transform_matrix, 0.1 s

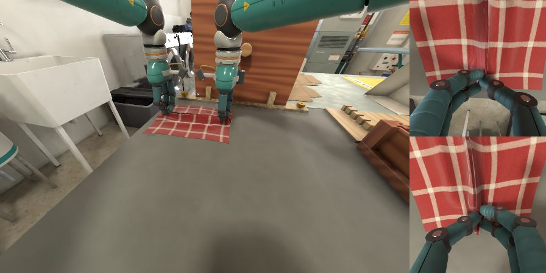R 574 -17 28, 1 0 -100, 98 -18 1, 0, tips 0 -5 145, 12 11 146, -12 9 147. L 606 172 30, 2 -1 -100, -98 18 -2, 0, tips 0 11 144, 12 0 145, -12 -2 146. Base. Head 5 38. Camera 194 7 239, 79 7 -62, 9 -100 0
right matrix: 0.180 0.984 0.014 0.574 0.984 -0.180 -0.005 -0.017 -0.002 0.014 -1.000 0.028; gripper: 0.000; thumb: 0.000 -0.005 0.145; index: 0.012 0.011 0.146; middle: -0.012 0.009 0.147
left matrix: -0.176 -0.984 0.016 0.606 -0.984 0.176 -0.005 0.172 0.002 -0.016 -1.000 0.030; gripper: 0.000; thumb: 0.000 0.011 0.144; index: 0.012 0.000 0.145; middle: -0.012 -0.002 0.146
base: 0.000 0.000 0.000
head: 0.086 0.663

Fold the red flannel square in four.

right matrix: 0.180 0.984 0.004 0.574 0.984 -0.180 0.003 -0.018 0.004 0.004 -1.000 0.035; thumb: 0.000 0.008 0.139; index: 0.012 0.004 0.143; middle: -0.012 -0.004 0.142
left matrix: -0.176 -0.984 0.006 0.606 -0.984 0.176 0.003 0.172 -0.004 -0.005 -1.000 0.037; thumb: 0.000 0.001 0.139; index: 0.012 0.007 0.142; middle: -0.012 0.006 0.142
